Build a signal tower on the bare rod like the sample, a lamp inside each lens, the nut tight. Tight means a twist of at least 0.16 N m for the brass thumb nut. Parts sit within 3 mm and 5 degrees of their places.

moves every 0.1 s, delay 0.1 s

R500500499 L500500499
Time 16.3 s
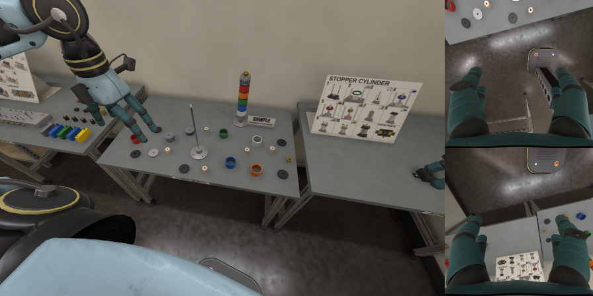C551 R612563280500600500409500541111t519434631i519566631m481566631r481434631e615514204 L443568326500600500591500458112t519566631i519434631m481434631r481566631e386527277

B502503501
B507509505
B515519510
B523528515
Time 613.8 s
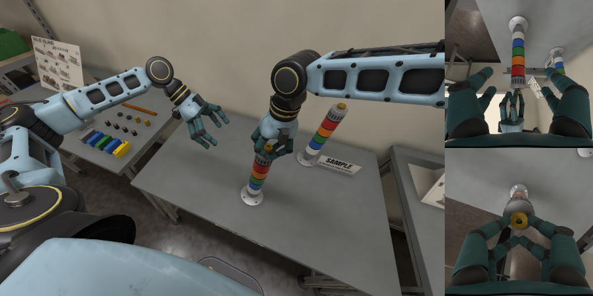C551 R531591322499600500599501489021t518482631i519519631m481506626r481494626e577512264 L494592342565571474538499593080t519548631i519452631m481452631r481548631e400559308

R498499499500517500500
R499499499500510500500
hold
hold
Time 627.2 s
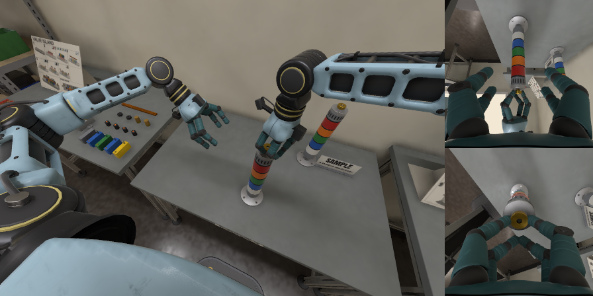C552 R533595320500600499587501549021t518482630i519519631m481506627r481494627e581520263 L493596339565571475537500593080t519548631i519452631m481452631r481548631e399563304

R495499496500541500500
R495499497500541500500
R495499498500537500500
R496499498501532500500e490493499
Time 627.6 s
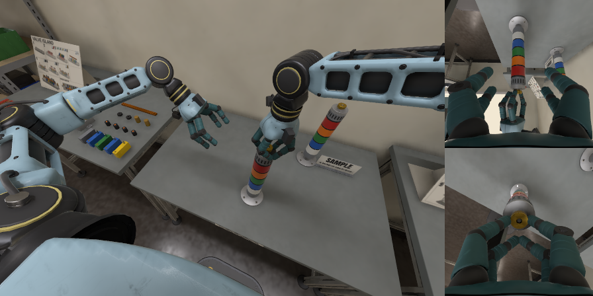C552 R531595319500600499600500505021t518482630i519519631m481506627r481494627e578518262 L493596339565571475537500593080t519548631i519452631m481452631r481548631e399563304

R497499498501524500500e491493499
R498498498501517500500
R499498499500510500500
hold
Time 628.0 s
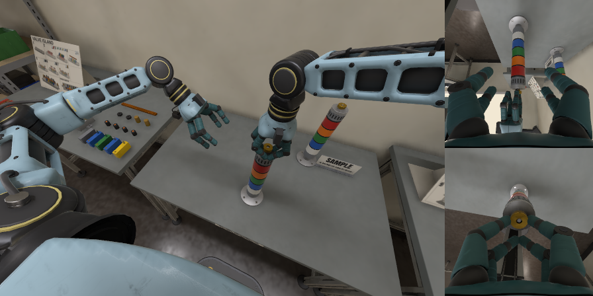C552 R530595319500600500597500477021t518482630i519519631m481506627r481494627e576516262 L493596339565571475537500593080t519548631i519452631m481452631r481548631e399563304

hold
R501499498
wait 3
Rt500509497i500485495m500496498r500504498
Rt500503499i500495498m500499499r500501499
Rt500499500i500501500m500501500r500499500
Rt500497500i500503500m500503500r500497500
Rt500496500i500505500m500505501r500495501
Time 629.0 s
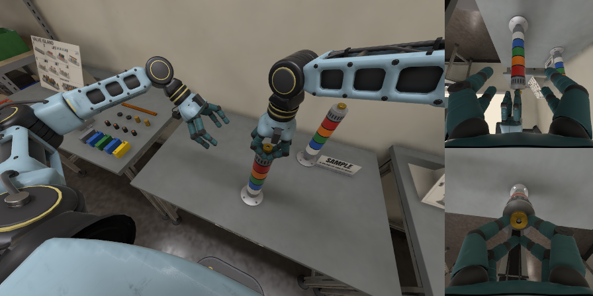C552 R530595319500600500597500475023t518481631i519520631m481507627r481493627e576516262 L493596339565571475537500593080t519548631i519452631m481452631r481548631e399563304

Rt500488500i500512500m500517503r500483503
Rt500491500i500508500m500518503r500482503
Rt500495500m500516503r500484503
hold
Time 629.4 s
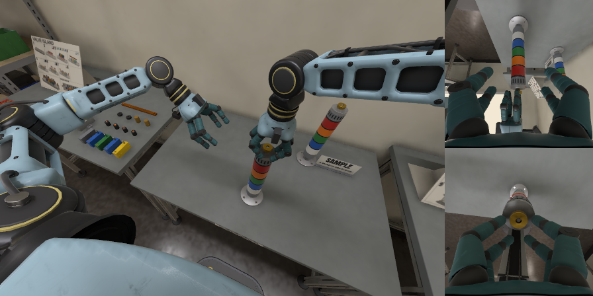C552 R530595320500600500597500475043t518470631i519530631m481522630r481478630e576516262 L493596339565571475537500593080t519548631i519452631m481452631r481548631e399563304

Rm500505501r500495501
Rm500503500r500497500
Rm500502500r500498500
hold
R501499498500495500500
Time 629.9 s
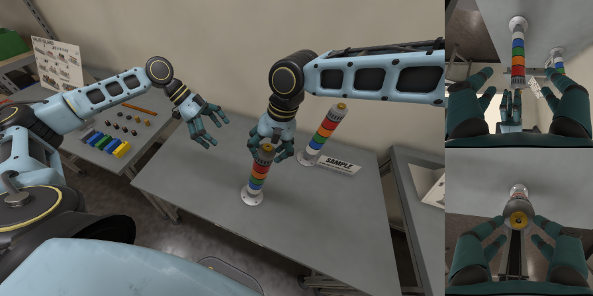C552 R530595319500600500597500475043t518470631i519530631m481530631r481471631e576516262 L493596339565571475537500593080t519548631i519452631m481452631r481548631e399563304

R502499498500489500500
R504499498500479500500
R506500498500469500500
R509500499500455500500e512510502
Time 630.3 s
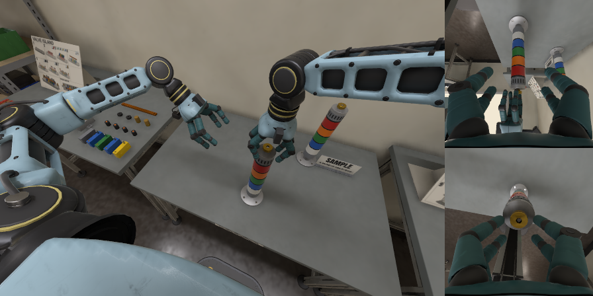C552 R530594319500600500599500489043t518470631i519530631m481530631r481470631e578517262 L493596339565571475537499593080t519548631i519452631m481452631r481548631e399563304

R510500500500445500500e513512502
R510500501500437501500e513514503
R510500503500435500500e512516504
R509500505500434500500e510517505
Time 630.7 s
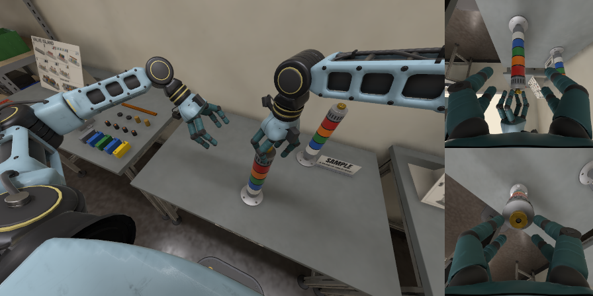C552 R533595320500600499591500541043t518470631i519530631m481530631r481470631e581520263 L493596339565571475537499593080t519548631i519452631m481452631r481548631e399563304

R508500507500433500500e507517506
R506499508500433500500e504517506
R503499508500433500500e502516507
R501499509500434500500e499515507
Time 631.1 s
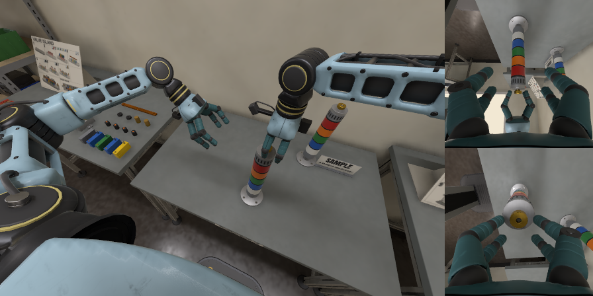C552 R535595322500600499537501593043t518470631i519530631m481530631r481470631e584525264 L493596339565571475537499593080t519548631i519452631m481452631r481548631e399563304

R499500509500434500500e497514508
R497500509500433500500e495514508
R495500508500433500500e494513508
R494499507500433500500e494512507
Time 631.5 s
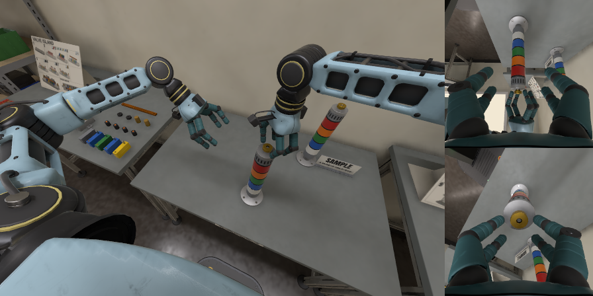C552 R535595326501600499453501588043t518470631i519530631m481530631r481470631e583531267 L493596339565571475537499593080t519548631i519452631m481452631r481548631e399563304

R492499506500434500500e493511507
R491500504500434500500e493511506
R491500502500433501500e494510506
R490500500500433500500e495509505
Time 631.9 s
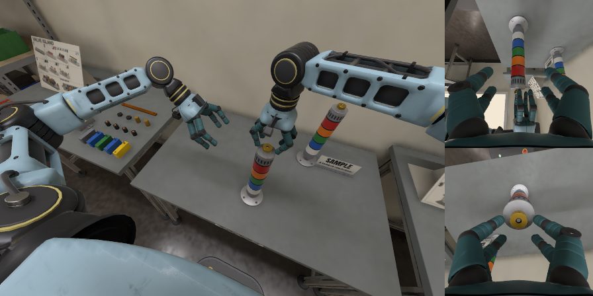C552 R533595328501600500409501541043t518470631i519530631m481530631r481470631e581534269 L493596339565571475537499593080t519548631i519452631m481452631r481548631e399563304

R490499498501433501500e496508504
R491500496501434500500e497507503
R491500494500433500500e498507502
R492500492500433500500e500506502
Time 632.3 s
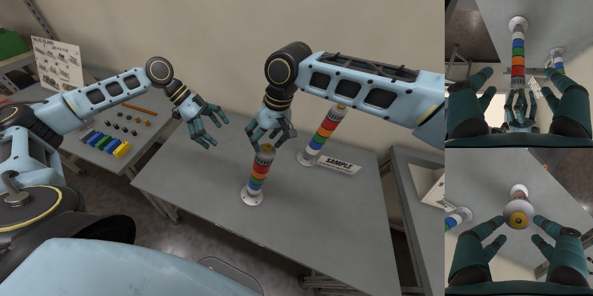C552 R529595328500600500410500457043t518470631i519530631m481530631r481470631e580537270 L493596339565571475537500593080t519548631i519452631m481452631r481548631e399563304

R493500490500433500500e502506501
R495500489500434500500e504506500
R497500488500435500500e505507499
R498499489500442500500e505506499
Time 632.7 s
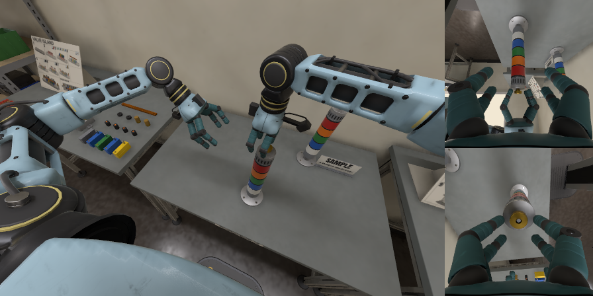C552 R527595326500600500457501410043t518470631i519530631m481530631r481470631e581538271 L493596339565571475537499593080t519548631i519452631m481452631r481548631e399563304

R500499491500452500500e504505499
R500498494500465500500e503503499
R501499495500476500500e502502500
R501499496500487500500
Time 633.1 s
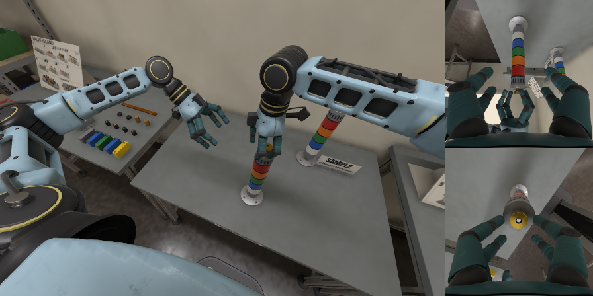C552 R526594323500600501515500401043t518470631i519530631m481530631r481470631e582539270 L493596339565571475537500593080t519548631i519452631m481452631r481548631e399563304

R501500497500494500500
hold
hold
hold
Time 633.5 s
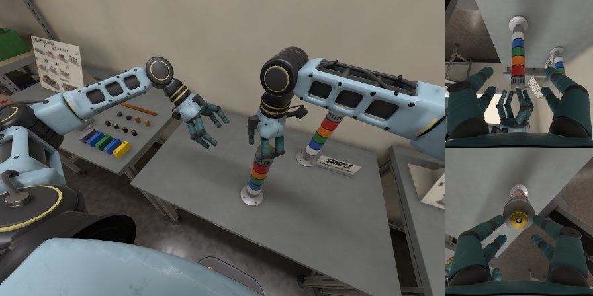C552 R526595323500600500526500404043t518470631i519530631m481530631r481470631e583540270 L493596339565571475537500593080t519548631i519452631m481452631r481548631e399563304

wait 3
Rt500512500i500488500m500488500r500512500
hold
Rt500512500i500488500m500488500r500512500
Rt500501499i500497499m500497499r500503499
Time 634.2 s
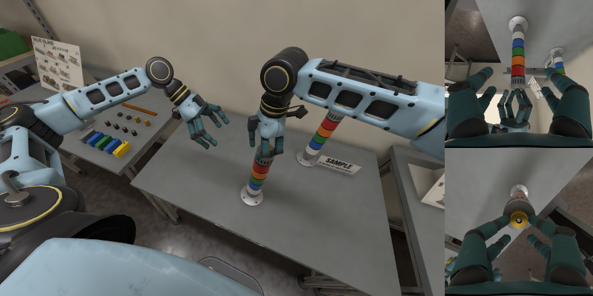C552 R526595323500600500526500404024t518480631i519521631m481519631r481481631e583540270 L493596339565571475537500593080t519548631i519452631m481452631r481548631e399563304

Rt500505498i500491497m500493497r500507497
Rt500510496i500484494m500487495r500513495
Rt500512496i500481493m500485494r500515494
Rt500514496i500480493m500487495r500513495
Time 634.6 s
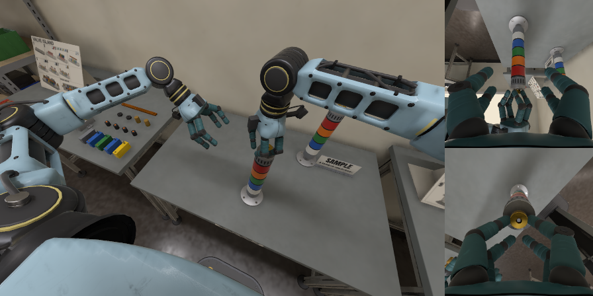C552 R526595323500600500526500404023t518481630i519520631m481510628r481490628e583540270 L493596339565571475537500593080t519548631i519452631m481452631r481548631e399563304

Ri500480492
hold
Rt500511496i500483494m500497499r500503499
Rt500507498i500489497m500503502r500497502
Rt500506498i500491497m500505502r500495502
hold
Ri500490497m500502501r500498501
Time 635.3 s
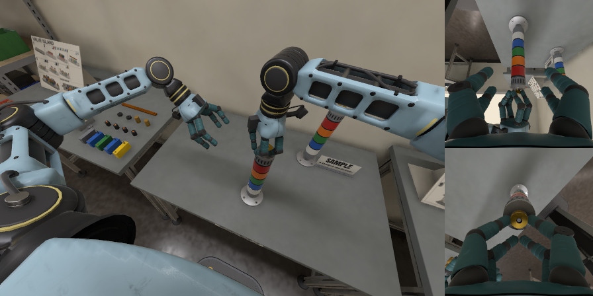C552 R526595323500600500526500404023t518481631i519520631m481510628r481490628e583540270 L493596339565571475537500593080t519548631i519452631m481452631r481548631e399563304

hold
hold
hold
Rt500507498i500489497m500499499r500501499
hold
Rt500508498i500488496m500498499r500502499
Rm500499500r500501500
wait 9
R501500499500504501500
R500500500500508501500
R500500502500516500500
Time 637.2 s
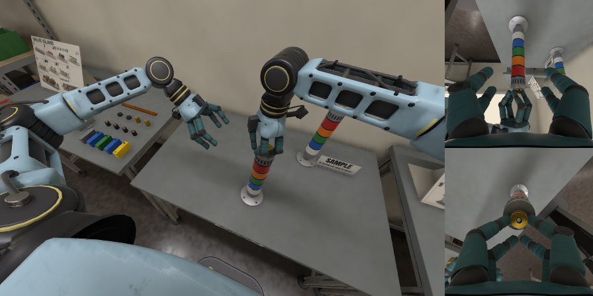C552 R526595323499600500523500403023t518481631i519520631m481509628r481491628e583540270 L493596339565571475537499593080t519548631i519452631m481452631r481548631e399563304

R500500503500522500500
R501500504500530500500
R501500505500536500500i500487496e495497501
R502500505500539500500t500508497i500486495m500498499r500502499e494495501
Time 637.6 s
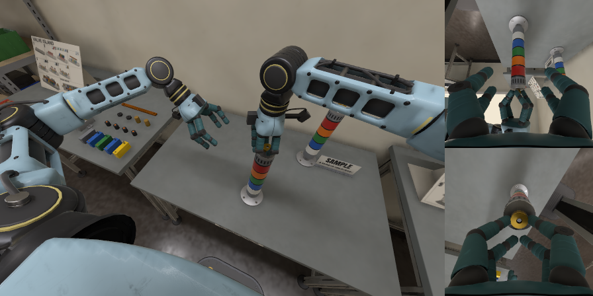C552 R526595324500600500492500400022t518481631i519520631m481509628r481491628e582540271 L493596339565571475537499593080t519548631i519452631m481452631r481548631e399563304

R503499505500541500500t500510496i500484494m500496498r500504498
R504499505501541500500t500511496i500482493m500495497r500505497
R504499505501541500500t500512496i500480492m500494497r500506497
R504499504501541500500i500479492m500494497r500506497
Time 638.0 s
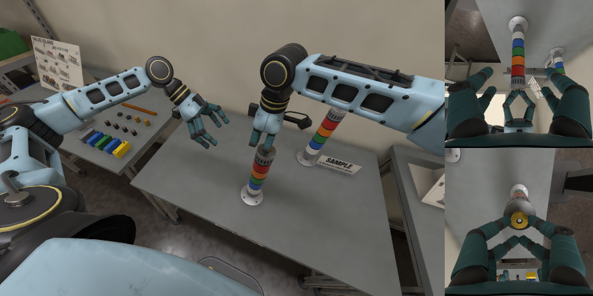C552 R527595326500600500448500415021t518482630i519520631m481507627r481494627e580538271 L493596339565571475537500593080t519548631i519452631m481452631r481548631e399563304

R505499504500541500500e496496501
R506499503500541500500e497495500
R506499503500541500500e497495500
R507499502500542500500e499496499
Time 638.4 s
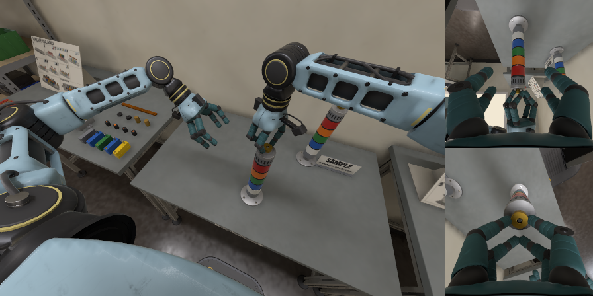C552 R528595328500600500418500443021t518482630i519520631m481506626r481494626e580537271 L493596339565571475537499593080t519548631i519452631m481452631r481548631e399563304

R507499501500542500500
R508500500500542500500
R508500500500541500500
R508500499500541500500
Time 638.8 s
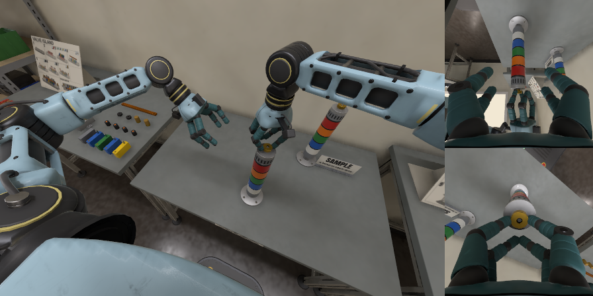C552 R530595328500600500401500488021t518482631i519520631m481506626r481494626e580536270 L493596339565571475537499593080t519548631i519452631m481452631r481548631e399563304

R507500498500541500500e501495498
R507500497500541500500e501493497
R507500497500541499500e501493497
R507500496500541500500e503494497
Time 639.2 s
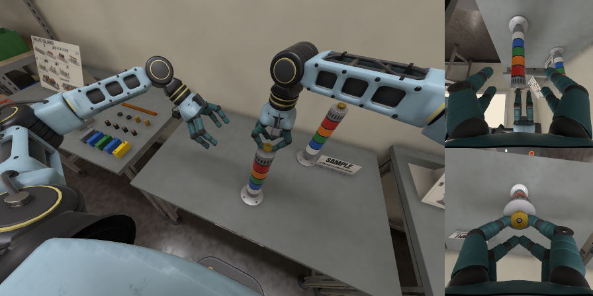C551 R534590330500600500409500541021t518482631i519519631m481506626r481494626e582530271 L494591342565571474538500593080t519548631i519452631m481452631r481548631e399559308

R507500495500542500500
R506500494500542500500
R506500493500542500500
R505500493500541500500e502493496
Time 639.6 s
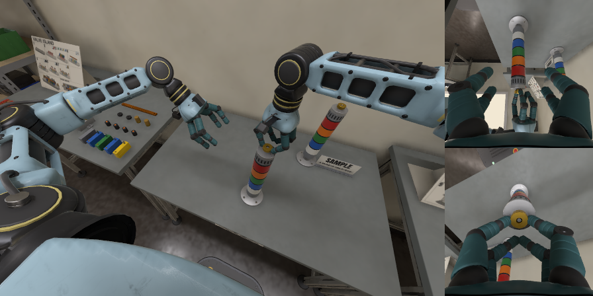C551 R536591329500600500438500579021t518482631i519519631m481506626r481494626e583528270 L494592342565571474538499593080t519548631i519452631m481452631r481548631e400559308

R504500493500541500500
R504499493500541500500
R503500492500542500500
R502499492500542500500
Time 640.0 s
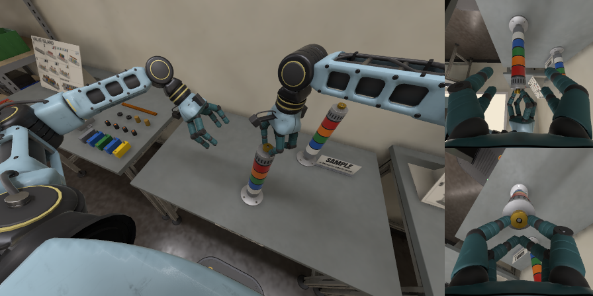C551 R536591327500600500481500598021t518482631i519519631m481506626r481494626e584525268 L494591342565571474538499593080t519548631i519452631m481452631r481548631e400559308

R501499492500542500500e499491496
R500499492500541500500e498489496
R500500492500541500500
R499500492500541500500
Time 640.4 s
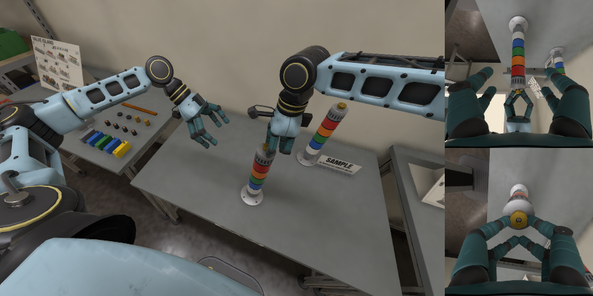C551 R536590325500600500528500596021t518481631i519519631m481506626r481494626e585522266 L494591342565571474538499593080t519548631i519452631m481452631r481548631e400559308

R498500492500541500500
R497499493500542500500e495491498
R497500493500542500500e493490498
R496499494500542500500e492489498
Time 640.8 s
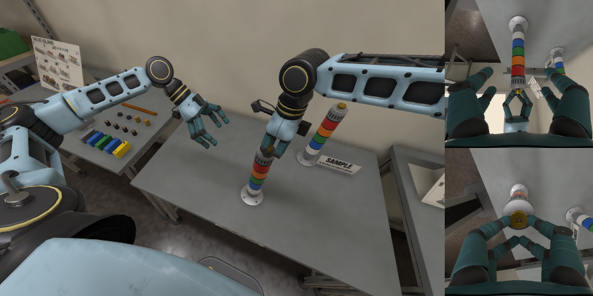C551 R535591323500600500569500572021t518481631i519519631m481506626r481494626e584519265 L494591342565571474538500593080t519548631i519452631m481452631r481548631e400559308

R495499494500541500500t501513495i499481492e492491499
R495499495500541500500i499481492e492491499
R495500496500541500500i499481492e491492499
R494500497500542500500i499481492e490491500
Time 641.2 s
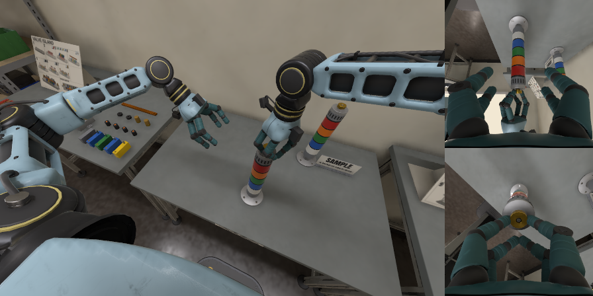C552 R532595319500600499594501534021t519481631i519518631m481506626r481494626e581520263 L493596339565571475537500593080t519548631i519452631m481452631r481548631e399563304

R494500498500541500500i499481493e489492500
R495500498500537500500i499481493e490493500
R496500499500532500500i499481493e490494500
R497500499500524500500i499481493
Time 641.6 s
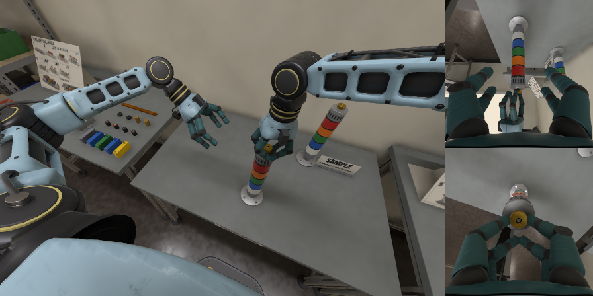C551 R531591322499600500599500489021t519481631i519519631m481506626r481494626e578513264 L494592342565571474538500593080t519548631i519452631m481452631r481548631e400559308

R499500499500517500500i499481493
R500500499500510500500i499481493
Ri499481493
Ri499481493
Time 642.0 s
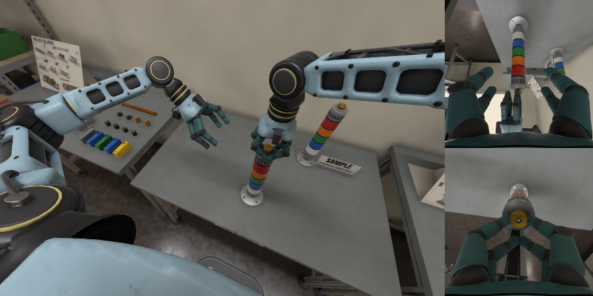C551 R531591322499600499597500474021t519481631i519518631m481506626r481494626e577512264 L494592342565571474538499593080t519548631i519452631m481452631r481548631e400559308

Ri499481493
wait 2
Rt500507498i499490497m500497499r500503499
Rt500501500i500501500m500499500r500499500
R501500498t500498500i500502500m500502500r500498500
Rt500496500i500504500m500504500r500496500
Rt500490500i500510500m500515502r500486502
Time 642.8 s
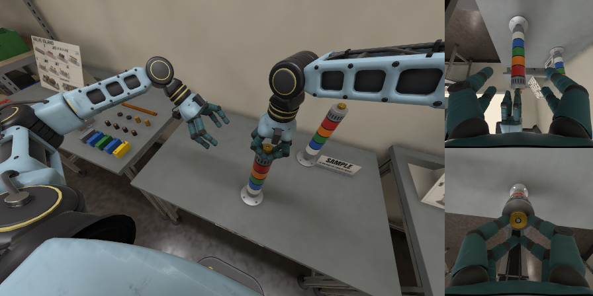C551 R531591322500600499596500474026t519478631i519521631m481508627r481492627e577512264 L495592342565571474538500593080t519548631i519452631m481452631r481548631e400559308

Rt500488500m500518503r500482503
Rt500494500m500516503r500484503
Rt500499500m500511502r500489502
hold
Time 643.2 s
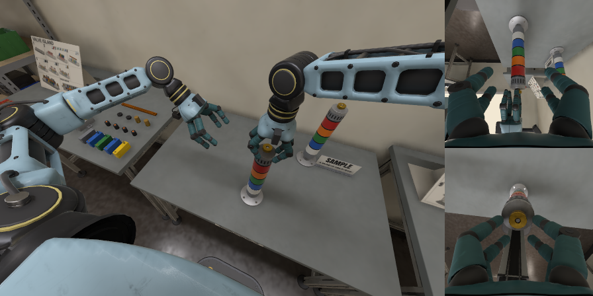C552 R530595319500600499597500475044t519469631i519529631m481526630r481474630e576516262 L493596339565571475537499593080t519548631i519452631m481452631r481548631e399563304

Rm500504501r500496501
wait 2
R501499499501498500500
R502499499501493500500
R503499499500484500500
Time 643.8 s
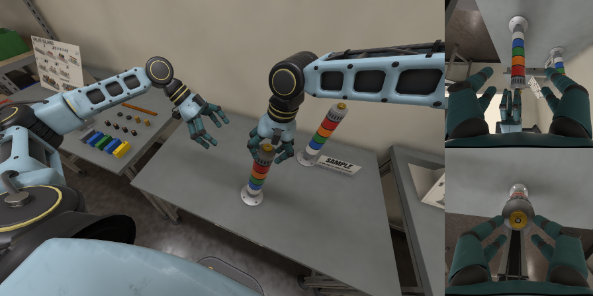C552 R530595319500600500597500475044t519470631i519530631m481529631r481471631e576516262 L493596339565571475537500593080t519548631i519452631m481452631r481548631e399563304

R505499498500474500500
R506499499500462500500
R509499500500450500500e512512502
R510499501500441500500e511514503
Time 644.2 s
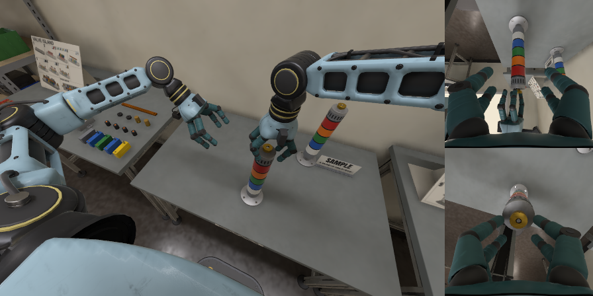C552 R531595319500600500600500508044t519470631i519530631m481529631r481470631e580519263 L493596339565571475537499593080t519548631i519452631m481452631r481548631e399563304

R510500503500436500500e511515504
R509500505500434500500e509516505
R508500507500433500500e507517506
R507500508500433500500e504517506
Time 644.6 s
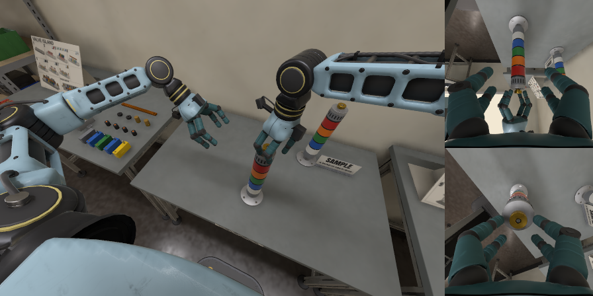C552 R534595321500600499569500572044t519470631i519530631m481529631r481470631e583524264 L493596339565571475537499593080t519548631i519452631m481452631r481548631e399563304

R504500508500433500500e502516507
R503500508500433500500e500515507
R501499509500433500500e498514508
R499499509500434500500e497514508
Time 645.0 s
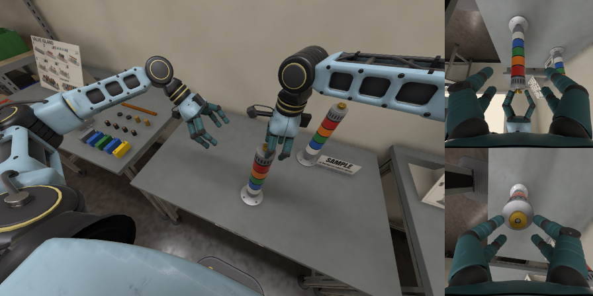C552 R535595324500600499499501600044t519470631i519530631m481529631r481470631e584529266 L493596339565571475537499593080t519548631i519452631m481452631r481548631e399563304

R497499509500434500500e495513508
R495499508500434500500e494512508
R493500506500433500500e493512507
R491500504500433500500e493511506
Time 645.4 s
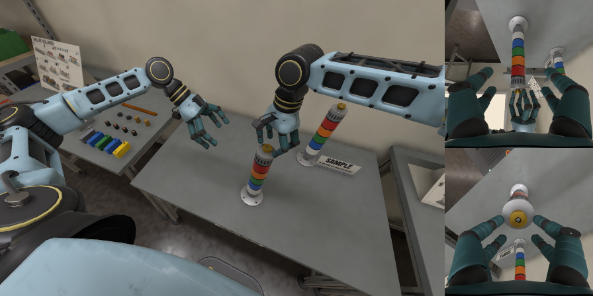C552 R534595327501600499430501572044t519470631i519530631m481529631r481470631e582533269 L493596339565571475537499593080t519548631i519452631m481452631r481548631e399563304

R491500503501433500500e493510506
R490500501500433500500e494509505
R490500499500433500500e495508505
R490499497500434500500e496507504
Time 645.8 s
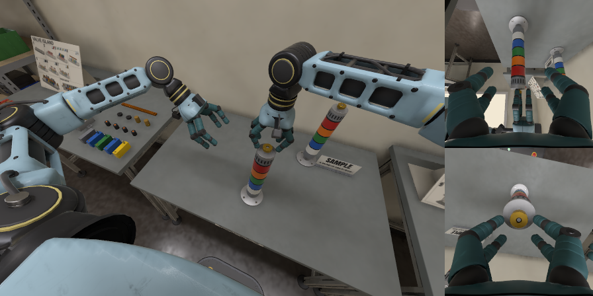C552 R531595328501600500400501503044t519470631i519530631m481529631r481470631e580536270 L493596339565571475537499593080t519548631i519452631m481452631r481548631e399563304

R490499495500434500500e497507503
R491499493500434500500e499506501
R491499491500433501500e501506501
R493499489500433501500e503506500
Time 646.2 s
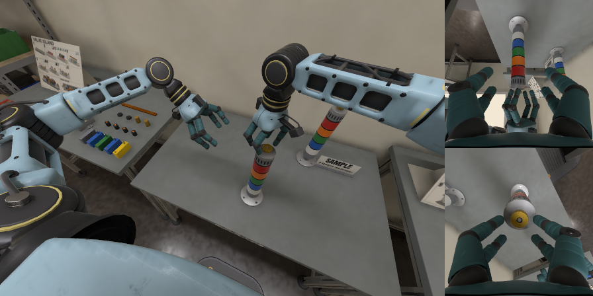C552 R528595327501600500426501433044t519470631i519530631m481529631r481470631e580538271 L493596339565571475537500593080t519548631i519452631m481452631r481548631e399563304

R495499488500433500500e505506499
R498499488500438500500e505505499
R500499490500447500500e505505499
R501500492500459500500e504504499
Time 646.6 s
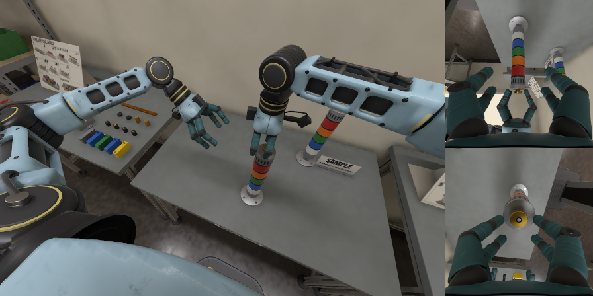C552 R526595325500600500483500401044t519470631i519530631m481529631r481470631e581539271 L493596339565571475537500593080t519548631i519452631m481452631r481548631e399563304

R501500494500470500500
R501500496500481500500
hold
hold
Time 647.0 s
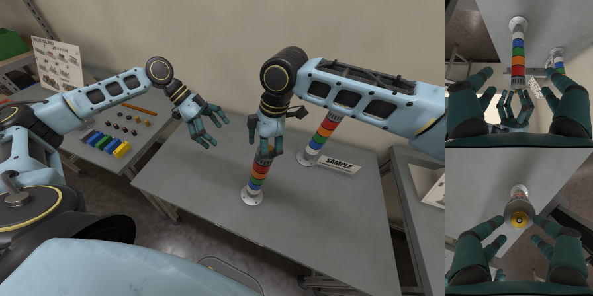C552 R526595323500600500525500403044t519470631i519530631m481529631r481470631e583540270 L493596339565571475537500593080t519548631i519452631m481452631r481548631e399563304

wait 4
R501500499
hold
hold
hold
Rt500506500i500494500m500494500r500506500
Rt500512500i500488500m500488500r500512500
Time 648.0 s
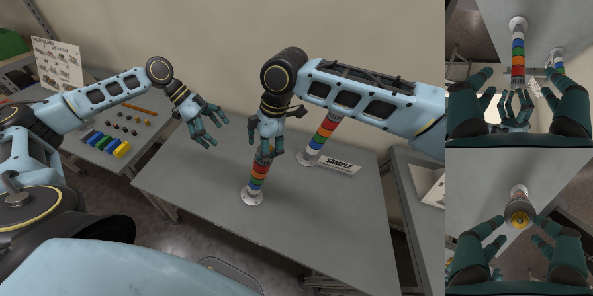C552 R526595323500600500526500404043t519470631i519530631m481529631r481471631e583540270 L493596339565571475537500593080t519548631i519452631m481452631r481548631e399563304

Rt500512500i500488500m500488500r500512500
Rt500508500
Rt500501499i500495498m500497499r500503499
Rt500505497i500488495m500492496r500508496
